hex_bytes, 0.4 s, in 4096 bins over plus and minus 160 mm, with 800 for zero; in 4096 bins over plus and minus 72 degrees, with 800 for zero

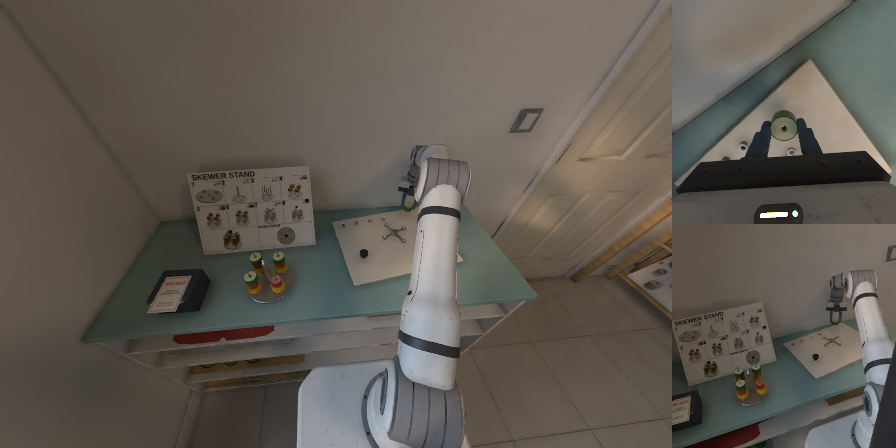R 309 599 748, 0 100 0, 92 0 -38, 36. Base. Camera 671, 0 69 72, 100 0 0

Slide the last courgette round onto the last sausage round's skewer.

48E5EB6887FC7FC724FFD800800800
